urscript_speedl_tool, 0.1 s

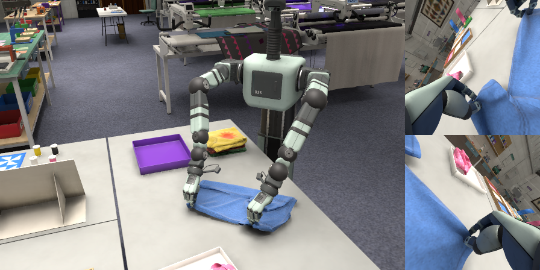R -60 858 1136, -3 100 -8, -37 -8 -93, 0, tips 13 33 103, 14 46 103, 5 38 53, -8 36 47. L 167 834 992, -3 100 -6, 77 6 64, 0, tips 13 -33 103, 14 -47 104, 6 -38 52, -9 -36 47. Base. Camera 893, -1 44 90, 100 3 0

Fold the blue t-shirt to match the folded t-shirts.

speedl(in_tool([-0.001, -0.011, -0.024, -0.08, -0.03, -0.01]), a=5) # right
rq_move(255) # right
set_thumb([0.000, 0.000, 0.000]) # right
set_index([0.000, 0.000, 0.000]) # right
set_middle([0.000, 0.000, 0.000]) # right
set_ring([0.000, 0.000, 0.000]) # right
speedl(in_tool([0.019, 0.026, -0.059, 0.06, -0.07, -0.19]), a=5) # left
rq_move(255) # left
set_thumb([0.000, 0.000, 0.000]) # left
set_index([0.000, 0.000, 0.000]) # left
set_middle([0.000, 0.000, 0.000]) # left
set_ring([0.000, 0.000, 0.000]) # left
set_base([0.000, 0.000, 0.00])
